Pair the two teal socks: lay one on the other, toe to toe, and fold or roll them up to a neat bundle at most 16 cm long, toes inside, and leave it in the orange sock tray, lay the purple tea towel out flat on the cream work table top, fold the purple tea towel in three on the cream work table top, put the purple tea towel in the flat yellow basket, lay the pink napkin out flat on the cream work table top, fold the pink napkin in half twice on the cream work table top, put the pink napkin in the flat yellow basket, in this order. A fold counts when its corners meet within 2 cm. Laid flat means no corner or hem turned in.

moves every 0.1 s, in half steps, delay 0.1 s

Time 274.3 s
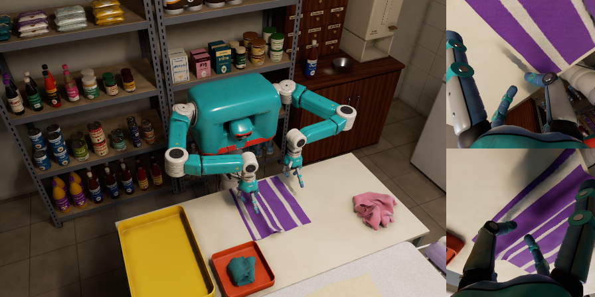C540 R521807531500600501593500536022t500482623i596500608m500518623r409500613e449747525 L576806564500600500407500464021t500518623i596500608m500483623r408500612e637753604

R498496548 L519498472
R498496548 L520498466
R501496546 L522498461
R503496545 L521498458
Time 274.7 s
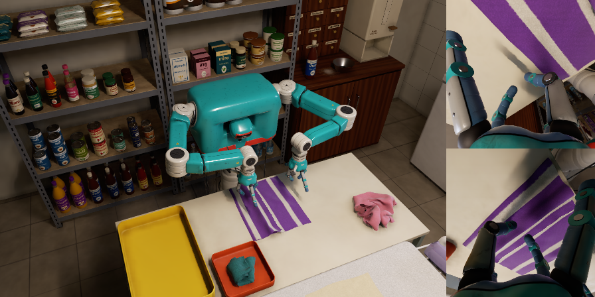C540 R521806540500600501593500536022t500482623i596500608m500518623r408500612e450747525 L580806558500600500407500464021t500518623i596500608m500483623r408500612e637753603

R506496542 L523498457
R509498540 L526498454
R510498538 L526500454
R513496535 L524500455
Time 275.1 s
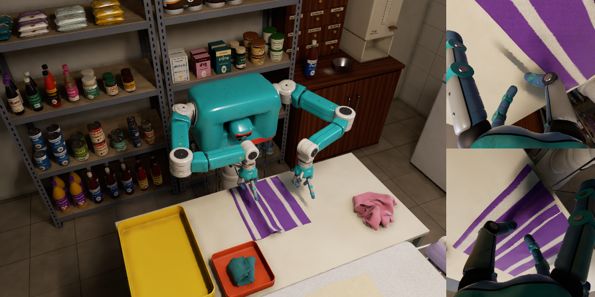C540 R523807549500600501593500536022t500482623i596500608m500518623r408500612e454747525 L585807548500600500407500464021t500518623i596500608m500483623r408500612e635753601

R516496532 L522500454
R519496528 L522502454
R526498531 L521504458
R537500532 L518502460
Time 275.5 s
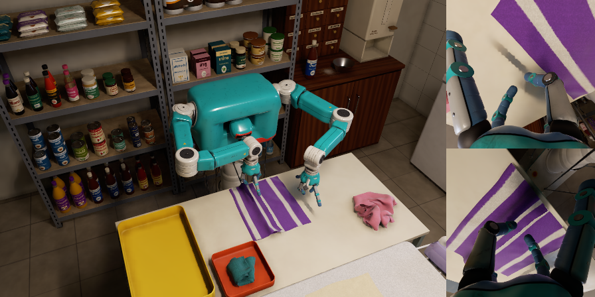C540 R527806555500600501593500536022t500482623i596500608m500518623r408500612e460748526 L590808537500600500407500464021t500518623i596500608m500483623r408500612e631753598

R542500533 L517502463
R546500535 L514502467
R552502536 L512502474
R554502537e562498523 L508504479
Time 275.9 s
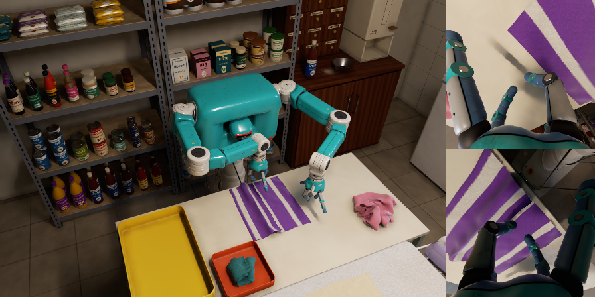C540 R538807563499600501593500536022t500482623i596500608m500518623r408500612e474749530 L594809529500600500407500464021t500518623i596500608m500483623r408500612e627754593

R554504537 L507504483
R552504534 L504504487
R549506531 L500502487
R545506530 L498506487
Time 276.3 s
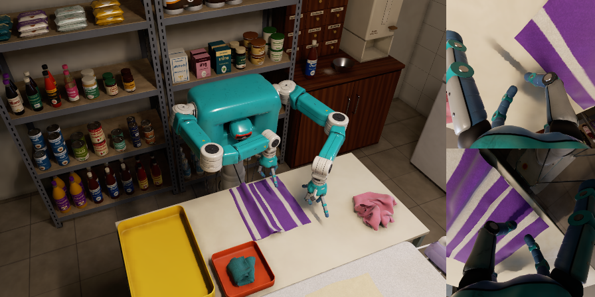C540 R548809570499600501593500536022t500482623i596500608m500518623r408500612e484749534 L595810526500600500407500464021t500518623i596500608m500483623r408500612e625754592

R542506527 L496506486
R537506523 L493508488
R528506519 L493508488
R523508515 L491510489
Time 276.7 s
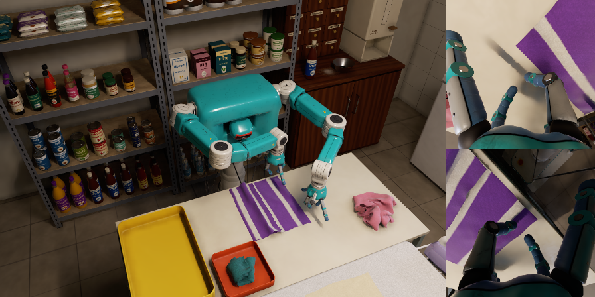C540 R558811575499600501593500536022t500482623i596500608m500518623r408500612e494751541 L594813522500600500407500464021t500518623i596500608m500483623r408500612e621756589

R517510511 L489510488
R514512508 L489512488
R512516508 L486512490
R510518507 L486512490
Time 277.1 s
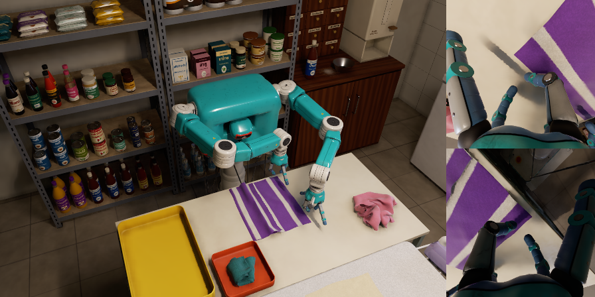C540 R561814577500600501593500536022t500482623i596500608m500518623r408500612e498753543 L592816519500600500407500464021t500518623i596500608m500483623r408500612e617757587

R507520504 L486512492
R505518504 L485510494
R501514502 L487508496
R499508502 L492506498
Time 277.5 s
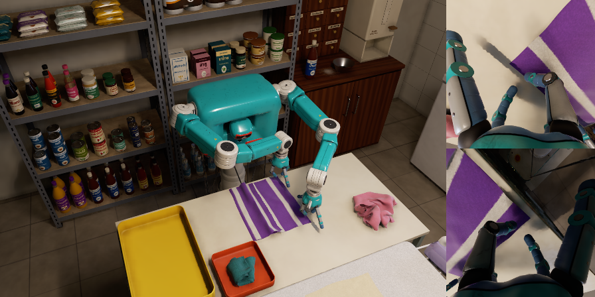C540 R563818577500600501593500536022t500482623i596500608m500518623r408500612e499755545 L589819517500600500407500464021t500518623i596500608m500483623r408500612e614759585

R499504502 L496502499
hold
hold
R499496502
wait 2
R498502501 L495500496
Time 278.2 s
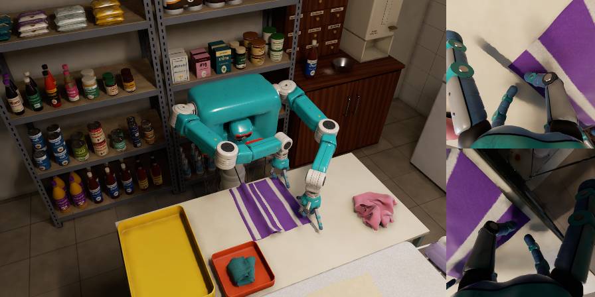C540 R563819578500600501593500536022t500482623i596500608m500518623r408500612e499756545 L588820517500600500407500464021t500518623i596500608m500483623r408500612e613759585

R494506500 L490504491
R492508500 L489508488
R494506500 L491508489
R498504501 L493504494
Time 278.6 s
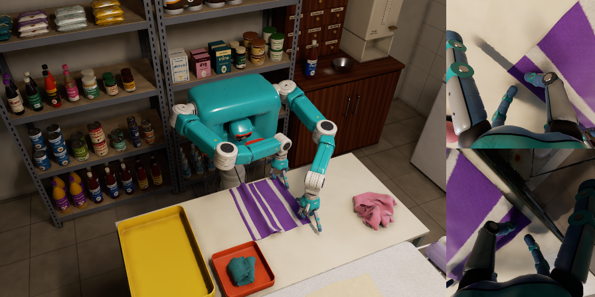C540 R562821577500600501593500536022t500482623i596500608m500518623r408500612e498757544 L587821515500600500407500464021t500518623i596500608m500483623r408500612e610760584

hold
hold
hold
R498500501 L501502502
R498506501 L501506502
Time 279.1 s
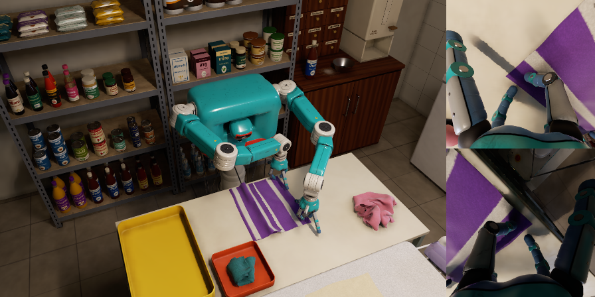C540 R562821577500600501593500536022t500482623i596500608m500518623r408500612e498757544 L586822514500600500407500464021t500518623i596500608m500483623r408500612e608760583

R499508502 L499508502
R501506502 L498506501
R499502502
L499502502t500501501
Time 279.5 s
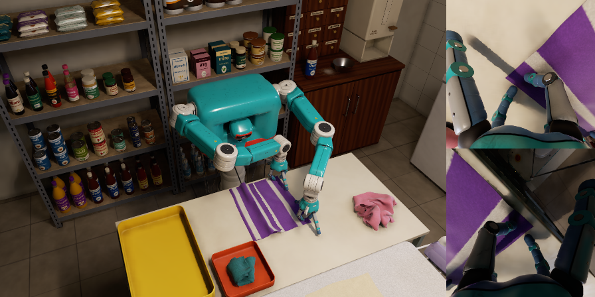C540 R561823577500600501593500536021t500483623i596500608m500518623r408500612e498758544 L586823514500600500407500464020t500517622i596500608m500483623r408500612e608761583

hold
Rt500499500 Lm500499500
Rt500504500m500496500 Lt500498501m500504500r496500496
Rm500495500 Lt500497501
Rt500504500m500495500 Lt500496500m500505500
Rt500504501m500495500 Lt500496500m500505500
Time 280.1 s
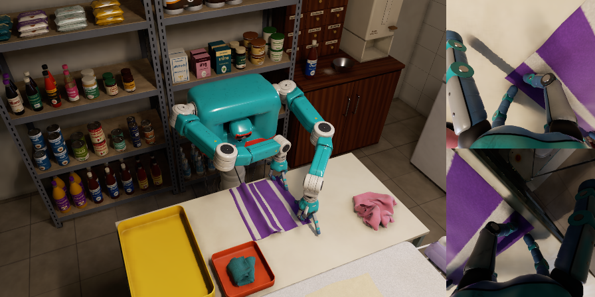C540 R561823577500600501593500536014t500487623i596500608m500515623r408500612e498758544 L586823514500600499407499464014t500513623i596500608m500485623r408500612e608761583

Rt500504501m500495500 Lt500496500m500505500
Rt500504501m500494500 Lm500505500
Rt500500499m500493499 Lt500501500m500506499
Rm500491498 Lt500501500m500507499
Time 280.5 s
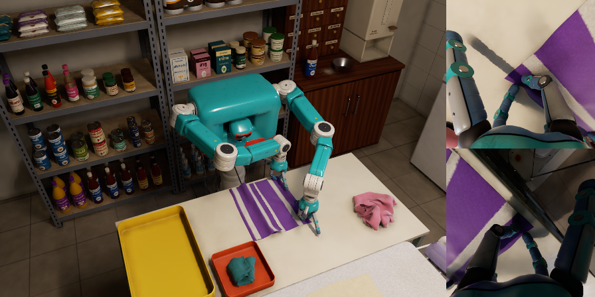C540 R561823577500600501593500536010t500489624i596500608m500513625r408500612e498758544 L586823514500600499407500464009t500511623i596500608m500488624r408500612e608761583

R500504500m500491498 Lm500507499
Rm500492501 Lm500507499
Rm500492501 Lm500508500
Rm500493500 Lt500496498m500506497
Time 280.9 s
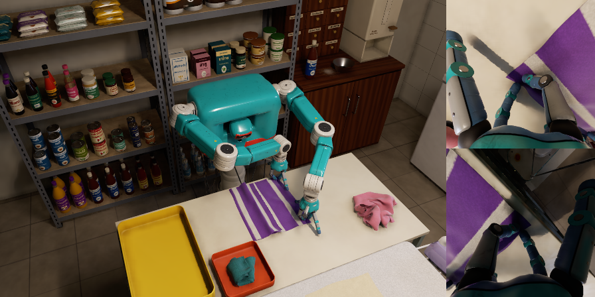C540 R562823578500600501593499536003t500489623i596500608m500505624r408500612e498758544 L586823514500600500407500464008t500513624i596500608m500491624r408500612e608761583

Rt500505498i499500501m500492493r497500497 Lt500490496i497500503m500513492r498500498
Rt500511495i496500504m500486488r499500499 Lt500485492i495500504m500519486r501500501
Rt500514493i495500504m500483485r502500502 Lt500485492i495500504m500522485r503500503
Ri495500504r504500503 Li495500504r504500503
